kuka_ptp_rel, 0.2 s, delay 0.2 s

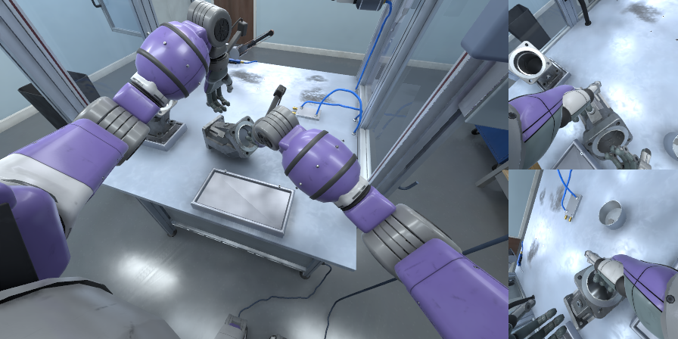R joints 57 -1 -62 82 23 -62 159, 518 216 163, 36 90 -24, 47 -40 -79, 0, tips 65 96 80, 24 75 103, 5 84 111, -13 77 105. L joints 68 35 -38 77 48 -108 92, 542 252 200, -5 -50 -86, -34 -80 49, 0, tips 64 -96 79, 23 -79 104, 5 -84 111, -13 -78 106. Torso joints 542. Camera 72 24 532, 60 21 -77, 33 -94 0

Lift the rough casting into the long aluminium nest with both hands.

R: PTP_REL {A1 0.02, A2 0.12, A3 0.06, A4 0.17, A5 0.04, A6 -0.04, A7 -0.02}
R: SET_index({index_x -1.0, index_y 2.4, index_z 0.2})
L: PTP_REL {A1 0.08, A2 -0.08, A3 0.00, A4 0.06, A5 -0.06, A6 -0.10, A7 0.08}
